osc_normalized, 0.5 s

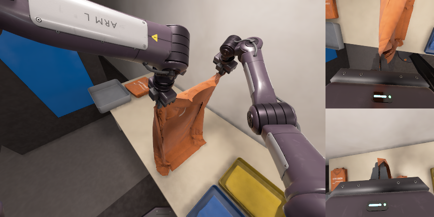R 782 -350 502, 47 -27 -84, -77 -59 -24, 3. L 501 15 503, 22 13 -97, -78 -57 -26, 3. Base. Head 0 45. Camera 142 -1 846, 70 0 -71, 0 -100 0

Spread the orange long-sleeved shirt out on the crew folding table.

[-0.011, 0.004, 0.002, 0.000, 0.000, 0.000, 0.93, 0.003, -0.010, 0.003, -0.007, -0.003, -0.006, 0.98, 0.000, 0.000, 0.000, 0.000, 0.000]
